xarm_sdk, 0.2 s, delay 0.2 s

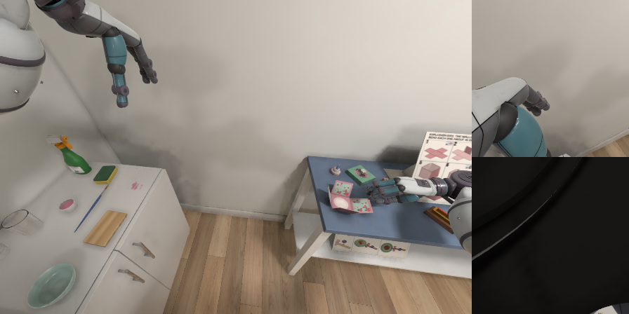R 622 -516 73, 8 57 -82, 9 81 58, 28, tips 21 34 153, 30 82 155, 6 82 155. L 599 291 495, 0 0 -100, -100 0 0, 119, tips 21 14 152, 30 -130 154, 6 -130 154. Base. Camera 187 7 666, 72 6 -69, 9 -100 0
right.set_servo_cartesian([622.5, -515.5, 72.8, 144.8, 0.6, 173.0])
right.set_gripper_position(198)
right.move_thumb(21.4, 34.0, 153.2)
right.move_index(29.9, 82.2, 155.0)
right.move_middle(5.6, 82.0, 154.9)
left.set_servo_cartesian([599.3, 290.6, 495.4, 180.0, 0.0, -90.0])
left.set_gripper_position(850)
left.move_thumb(21.4, 13.5, 151.9)
left.move_index(29.9, -129.6, 153.6)
left.move_middle(5.8, -130.1, 154.5)
base.move(0.0, 0.0, 0.0)

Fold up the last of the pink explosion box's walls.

right.set_servo_cartesian([623.1, -515.7, 70.7, 145.0, 0.4, 172.9])
left.set_servo_cartesian([600.4, 290.5, 494.7, 179.9, 0.0, -90.0])
base.move(0.1, 0.1, 0.0)
